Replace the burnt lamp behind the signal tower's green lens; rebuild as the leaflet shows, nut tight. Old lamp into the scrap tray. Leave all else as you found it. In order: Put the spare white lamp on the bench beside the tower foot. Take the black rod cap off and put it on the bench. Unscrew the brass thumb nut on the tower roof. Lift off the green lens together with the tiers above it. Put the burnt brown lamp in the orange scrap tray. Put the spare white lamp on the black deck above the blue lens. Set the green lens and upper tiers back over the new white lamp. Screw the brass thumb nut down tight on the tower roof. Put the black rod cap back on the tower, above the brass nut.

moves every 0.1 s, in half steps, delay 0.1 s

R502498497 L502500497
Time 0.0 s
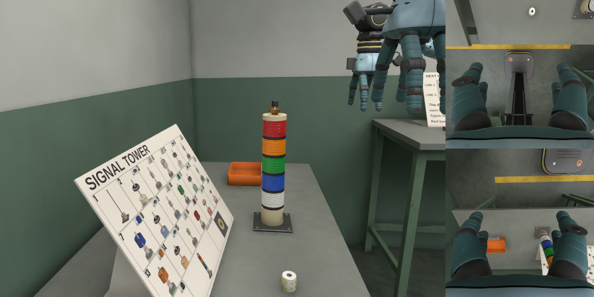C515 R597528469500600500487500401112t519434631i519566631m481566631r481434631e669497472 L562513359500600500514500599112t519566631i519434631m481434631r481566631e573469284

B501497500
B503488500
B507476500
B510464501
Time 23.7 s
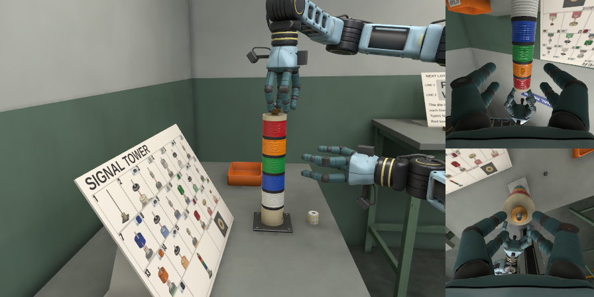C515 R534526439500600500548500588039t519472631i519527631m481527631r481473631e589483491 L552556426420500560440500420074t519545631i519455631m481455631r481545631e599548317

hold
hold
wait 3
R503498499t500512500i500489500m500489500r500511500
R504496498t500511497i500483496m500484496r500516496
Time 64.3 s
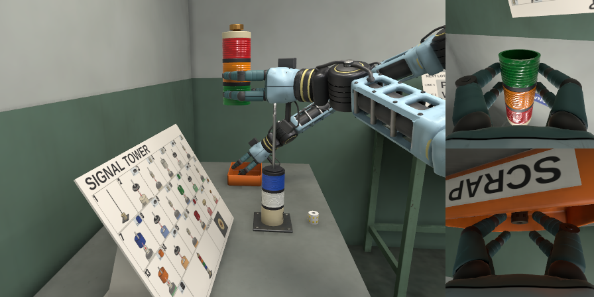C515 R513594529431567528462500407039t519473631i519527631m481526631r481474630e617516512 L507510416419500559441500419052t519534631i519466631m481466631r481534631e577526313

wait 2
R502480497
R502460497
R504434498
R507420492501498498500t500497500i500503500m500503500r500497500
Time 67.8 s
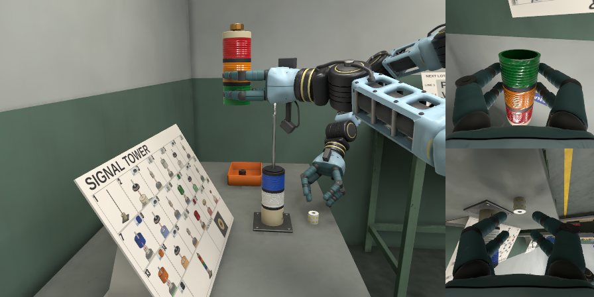C515 R560589444455567441580499440037t519473631i519526631m481526631r481474631e630507520 L507510416419500559441500419052t519534631i519466631m481466631r481534631e577526313

R476536465t500506499i500491498m500491498r500509498
R481530470t500502500i500496499m500496499r500504499
R489518480t500508498i500488497m500489497r500512497
Rt500499501i500503501m500504501r500496501
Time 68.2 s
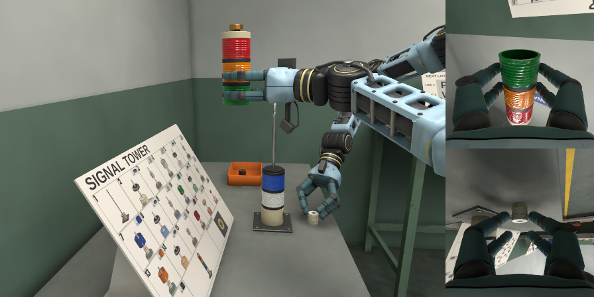C515 R556594439456567440580499440026t519478630i519520630m481520630r481480630e625514516 L507510416419500559441500419052t519534631i519466631m481466631r481534631e577526313

R499502497
Ri500504502m500499502r500501502
Rt500499500i500502501m500497501r500503501
Rm500495500
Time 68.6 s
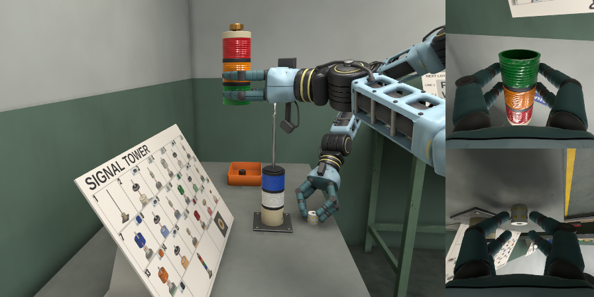C515 R556595439455567441580500440031t519476631i519523631m481520631r481480631e625514516 L507510416419500559441500419052t519534631i519466631m481466631r481534631e577526313

Rm500495500r500505500
Rt500506499i500492498m500493498r500507498
Rt500504500i500495500m500497500r500503500
Rt500504500i500495500
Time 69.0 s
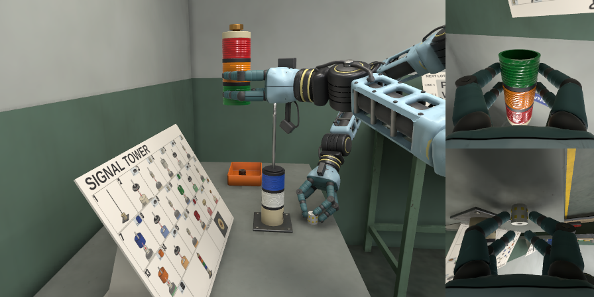C515 R556595439455567441580500440024t519480631i519519630m481514630r481486630e625514516 L507510416419500559441500419052t519534631i519466631m481466631r481534631e577526313

Rt500501500i500499500m500499500r500501500
Rt500506498i500491497m500491497r500509497
Rt500510496i500484494m500484493r500516493
Rt500511496i500482493m500484493r500516493
Rt500512496i500481492m500488494r500512494
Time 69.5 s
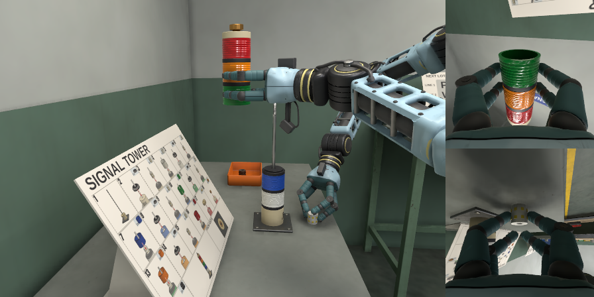C515 R556595439455567441580500440021t519481630i519518631m481506628r481494628e625514516 L507510416419500559441500419052t519534631i519466631m481466631r481534631e577526313

Rm500489495r500511495
Ri500481492
Rt500512496i500480492m500489494
Rm500488494r500512494
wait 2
R504482498
R503460499
R499426502
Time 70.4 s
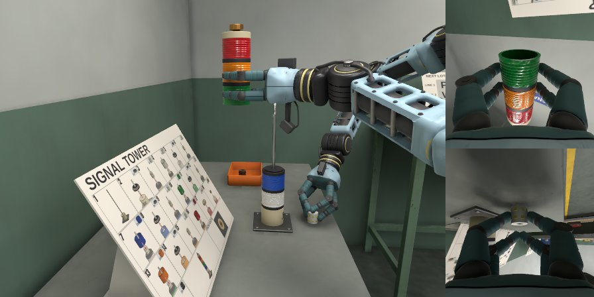C515 R556592439455567441580500440020t519482630i519518630m481505628r481494628e626513517 L507510416419500559441500419052t519534631i519466631m481466631r481534631e577526313

R497398505499500497500
R491372511499500495500
R488354516499500495500
R484346519498500492500
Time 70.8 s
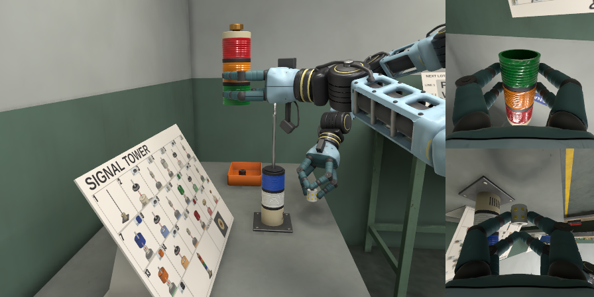C515 R554573441456568441579498439020t519482630i519517630m481505628r481494628e630504520 L507510416419500559441500419052t519534631i519466631m481466631r481534631e577526313

R483342520498500492500
R482342519498500492500
R480340518499502495500
R476340516500502496500
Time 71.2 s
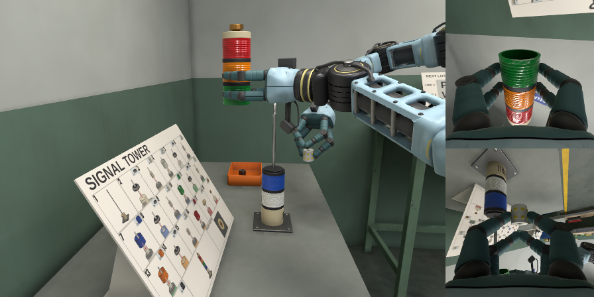C515 R551547445459570441578494438020t519482630i519517630m481505628r481494628e635496522 L507510416419500559441500419052t519534631i519466631m481466631r481534631e577526313

R471342513501504498500
R463348504505508503500e464468495
R453358493508512507500e450466487
R443382483506520510500e438466482
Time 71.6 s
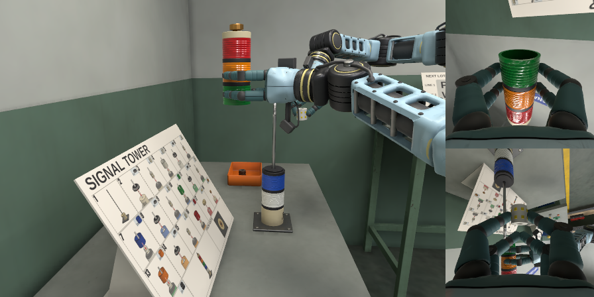C515 R545521447456571445576496435020t519482630i519517630m481505628r481494628e631491522 L507510417419500559441500419052t519534631i519466631m481466631r481534631e577526313

R436412474503528511500
R433452468498530511500
R437482465495528509500
R450508466494518506500
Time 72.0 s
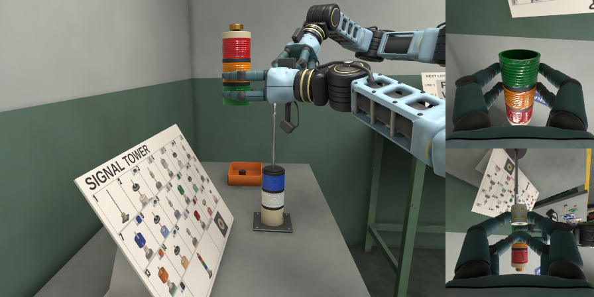C515 R533510443445569453565500424020t519482630i519517630m481505628r481494628e620487518 L507510416419500559441500419052t519534631i519466631m481466631r481534631e577526313

R465520473
R481518482498504503500
hold
hold
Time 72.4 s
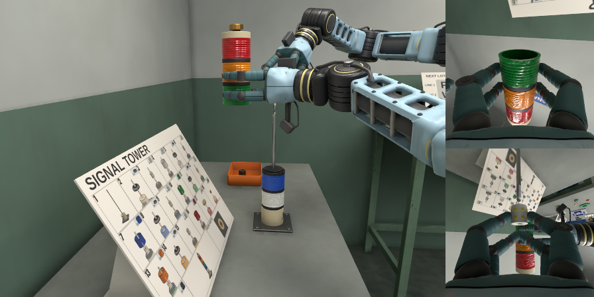C515 R528513439441567454561500421020t519482630i519517630m481505628r481494628e616488516 L507510416419500559441500419052t519534631i519466631m481466631r481534631e577526313

hold
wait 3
Ri500479491
R503500499
R504504500
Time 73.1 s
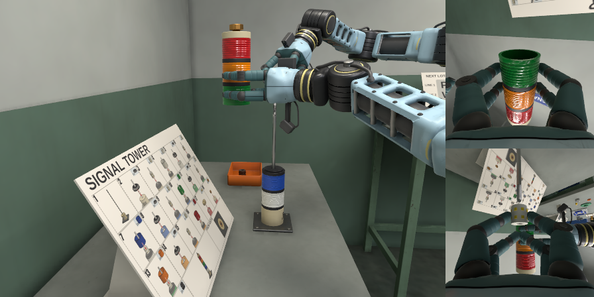C515 R528513439441567454561500421020t519482630i519517630m481505628r481494628e616488516 L507510416419500559441500419052t519534631i519466631m481466631r481534631e577526313

R504508500
R506510501
R506512501
R505512499
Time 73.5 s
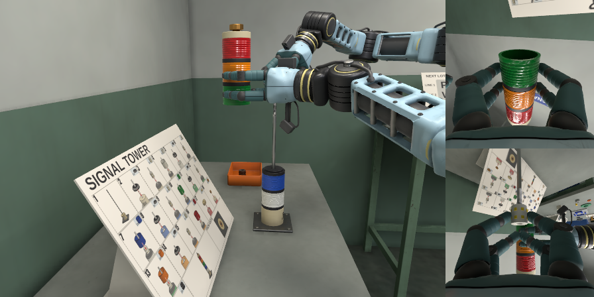C515 R529515440441567454561500421020t519482630i519517630m481505628r481494628e617489517 L507510416419500559441500419052t519534631i519466631m481466631r481534631e577526313

R504512498
R504512498
R504512498
hold
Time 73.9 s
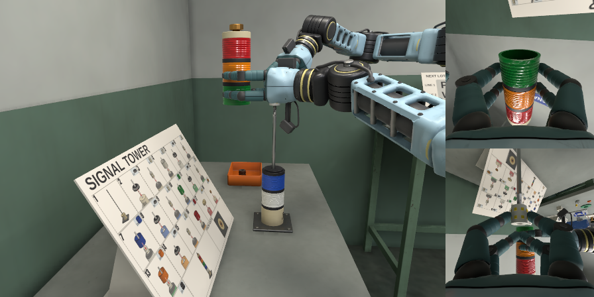C515 R529517440441567454561500421020t519482630i519517630m481505628r481494628e617489517 L507510416419500559441500419052t519534631i519466631m481466631r481534631e577526313

hold
hold
R503516499
R503538499
